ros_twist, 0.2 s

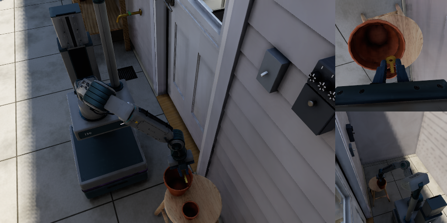R 564 310 630, 22 12 -97, 14 98 16, 19. Camera 1063 24 1735, -60 24 -76, 36 93 1

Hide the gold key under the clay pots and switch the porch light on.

twist: {linear: {x: -0.059, y: -0.045, z: -0.001}, angular: {x: 0.03, y: 0.03, z: -0.03}}
gripper: {position: 0.000}
